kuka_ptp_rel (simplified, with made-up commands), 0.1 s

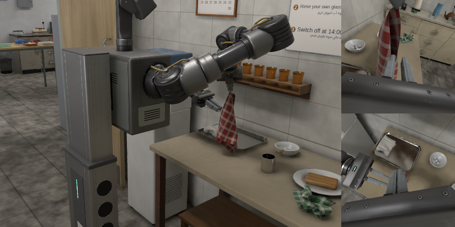R joints 122 32 -105 126 -59 -11 145, 535 -119 338, 53 31 -79, 62 -78 10, 1. L joints 69 28 -80 107 -26 -1 71, 502 -79 236, 9 -94 -34, -100 -9 -1, 15. Torso joints 704. Base. Camera -636 -1086 689, 61 73 -31, 77 -64 2

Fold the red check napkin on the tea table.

R: GRIP(0.0)
L: PTP_REL {A1 -0.21, A2 -1.00, A3 -0.09, A4 -0.76, A5 0.09, A6 -0.34, A7 -0.26}
